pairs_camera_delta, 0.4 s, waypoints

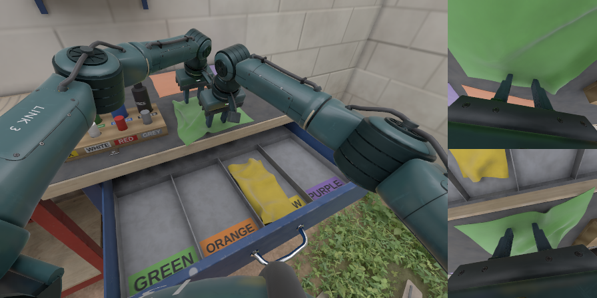R -23 -86 578, -20 45 87, -87 32 -37, 40. L -112 -185 691, -20 45 87, -87 32 -37, 40. Base. Head 14 41. Camera 1175, 0 -75 -66

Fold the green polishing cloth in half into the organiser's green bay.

R: position x=+0 y=+2 z=+1 rotation rx=-0.1 ry=+0.0 rz=+0.0 grip=-6 | L: position x=+0 y=+1 z=+1 grip=-6 | base forward=+0 left=+0 turn_left=+0.0
